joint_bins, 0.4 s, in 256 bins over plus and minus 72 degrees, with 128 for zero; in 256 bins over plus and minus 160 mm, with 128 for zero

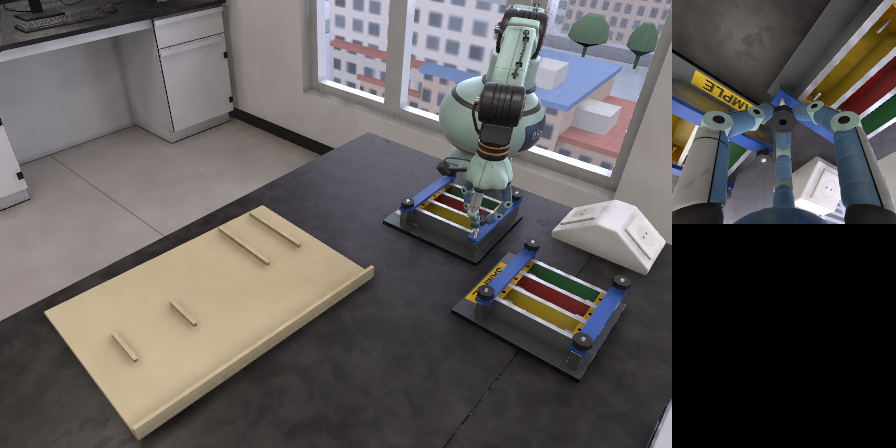R joints 69 70 31 4 78 -167, 250 -665 111, 0 0 -100, -13 99 0, 25, tips 0 -22 146, 18 9 146, -18 9 146. Torso joints 322. Base. Camera 615 -1541 733, -54 61 -58, 75 66 0

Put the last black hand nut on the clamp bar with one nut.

128 129 128 128 127 128 18 128 128 128 128 128 128 128 128 128 128 128 128 128
